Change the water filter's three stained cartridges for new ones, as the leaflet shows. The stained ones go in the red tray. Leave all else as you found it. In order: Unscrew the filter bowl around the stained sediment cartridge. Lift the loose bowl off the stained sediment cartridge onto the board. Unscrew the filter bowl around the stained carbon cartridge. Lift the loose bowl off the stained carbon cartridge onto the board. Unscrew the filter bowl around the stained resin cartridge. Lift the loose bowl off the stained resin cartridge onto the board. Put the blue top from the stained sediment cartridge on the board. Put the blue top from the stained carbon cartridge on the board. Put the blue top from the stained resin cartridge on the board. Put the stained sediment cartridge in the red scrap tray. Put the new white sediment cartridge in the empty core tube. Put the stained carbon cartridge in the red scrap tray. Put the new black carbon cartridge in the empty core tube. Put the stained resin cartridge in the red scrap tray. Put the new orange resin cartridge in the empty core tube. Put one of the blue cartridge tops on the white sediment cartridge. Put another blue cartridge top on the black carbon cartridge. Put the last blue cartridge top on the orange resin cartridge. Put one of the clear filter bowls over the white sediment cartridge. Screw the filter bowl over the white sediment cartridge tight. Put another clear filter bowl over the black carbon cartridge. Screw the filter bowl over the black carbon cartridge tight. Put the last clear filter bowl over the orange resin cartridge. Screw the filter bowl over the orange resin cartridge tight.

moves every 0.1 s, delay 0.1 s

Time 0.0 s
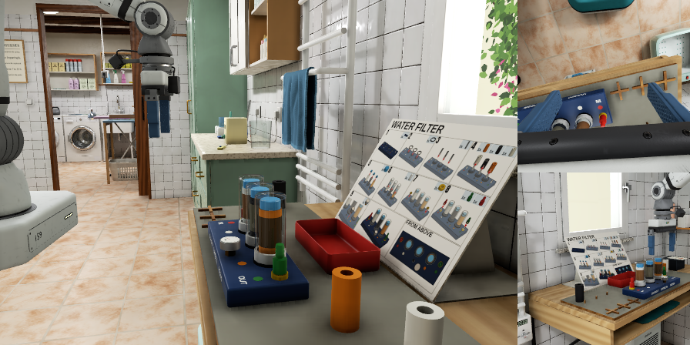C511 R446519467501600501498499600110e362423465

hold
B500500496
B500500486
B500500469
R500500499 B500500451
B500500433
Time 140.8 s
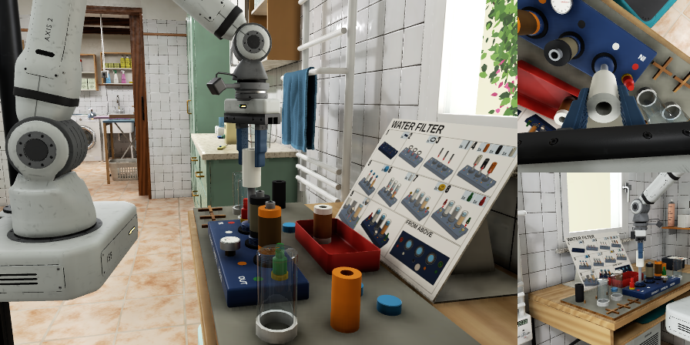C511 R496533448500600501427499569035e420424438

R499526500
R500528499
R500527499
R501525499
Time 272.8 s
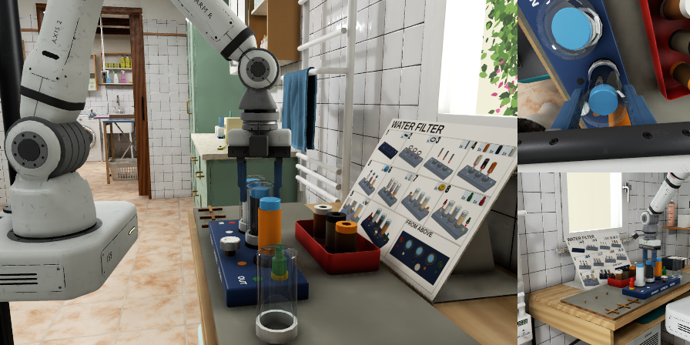C511 R502546429501600499598499480052e432427433

R500499499500557501500
R500499500500557501500
R499499500500553501514
R499499500500534501508
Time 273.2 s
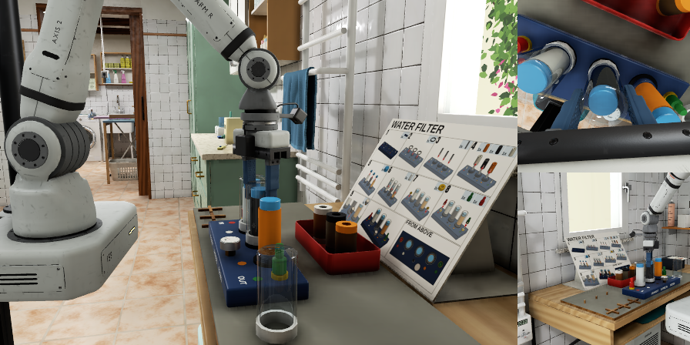C511 R503546428500600499543499410052e432427433

R499499501500513501500
hold
hold
hold
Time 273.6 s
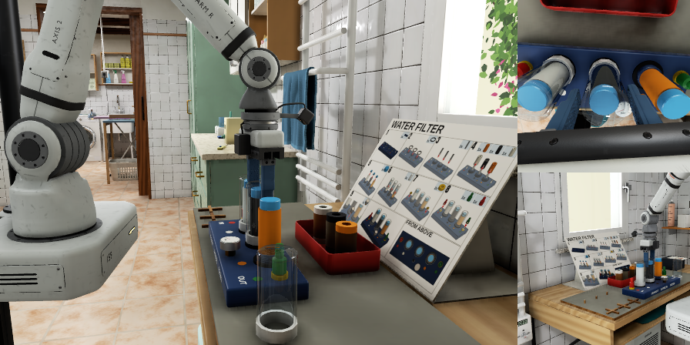C511 R502546428499600499532499405060e432427433

R500500499500477500500
R500500499501454500500
R500500499501444500500
R500500500500443500500
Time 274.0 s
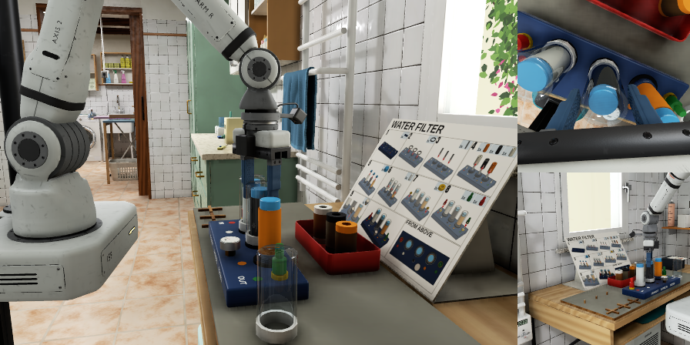C511 R503546428499600499569500428060e432427433

R500500500500443500500
R500500501500444500500
R500500500500444500500
R500499500500444500500
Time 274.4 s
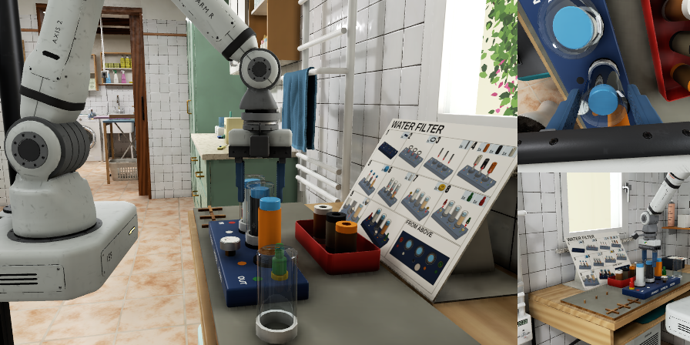C511 R502546429501600499599500513060e432427433

R500499500501444500500
R500500499501443500500
R500500499500443500500
R500500500500444500500
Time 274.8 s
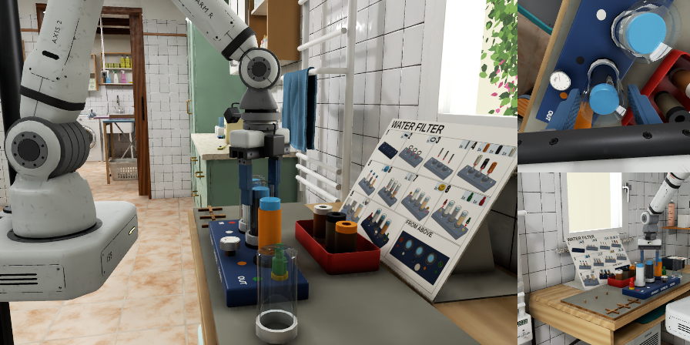C511 R502546429501600500565499576060e432427433

R500500500500444500500
R500500500500444500500
R500500500500443500500
R500500500500443500500
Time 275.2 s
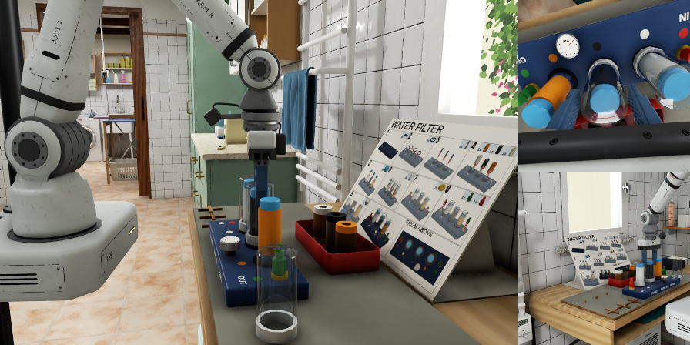C511 R501546429501600501477499597060e432427433

R500500500500444500500
R500499500500444500500
R500499500500444500500
R501499500500443500500
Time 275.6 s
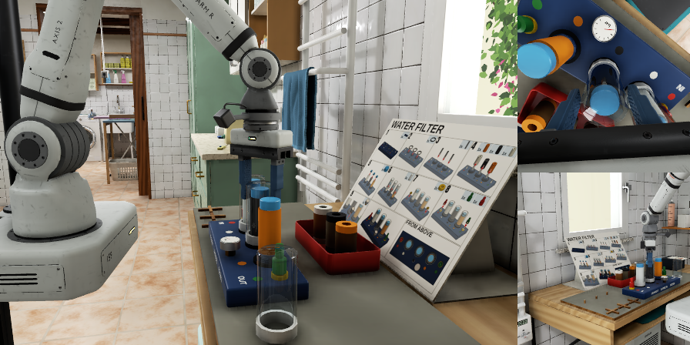C511 R500546428500600501418499558060e432427433

R500500500500443500500
R499500500500444500500
R499500500501444500500
R500500500501444500500
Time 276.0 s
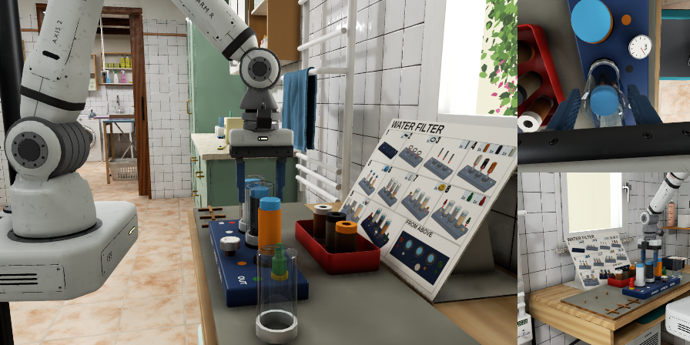C511 R501546427499600501402499478060e432427433

R500500500500444500500
R499500500500447499500
R499500501500466500500
R500500500500488500500
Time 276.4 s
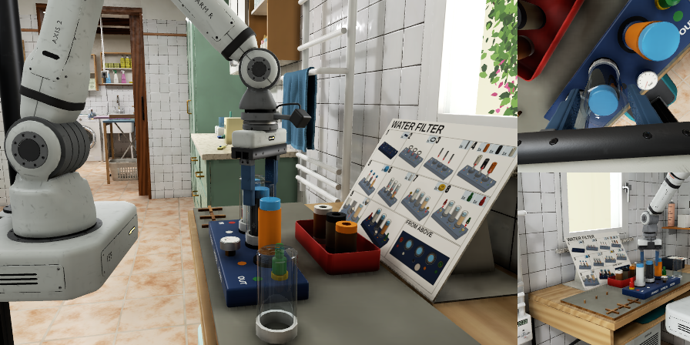C511 R501546427498600500448499414060e432427433

hold
R500499500500500500482
hold
hold
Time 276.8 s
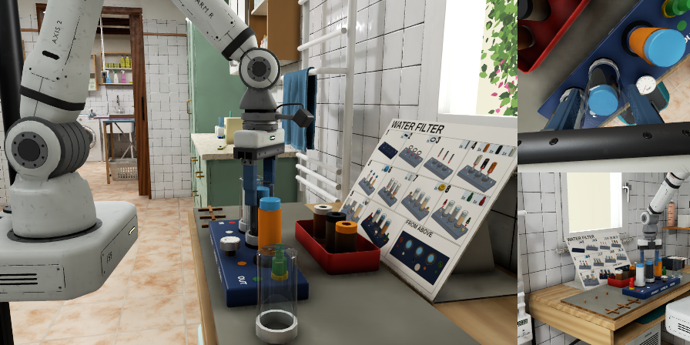C511 R502546427498600500450499414057e432427433

hold
hold
hold
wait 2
R500500500500523500500
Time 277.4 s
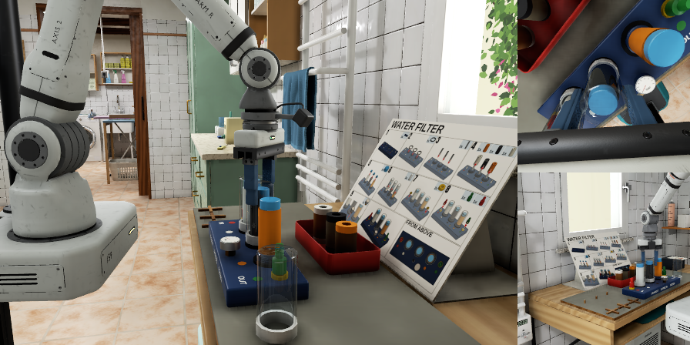C511 R501546427498600500450499414052e432427433

R500500501500545500500
R500500501500554500500
R500500501500554500500
R500500500500554500500
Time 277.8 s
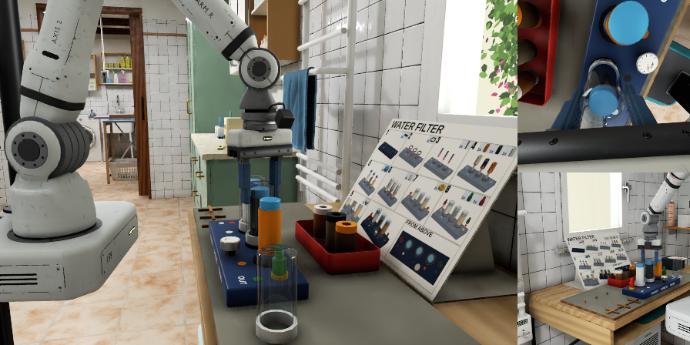C511 R501546427498600501409499459052e432427433

R501500500500555500500
R501501500500555500500
R501501500499554500500
R501501500499554500500
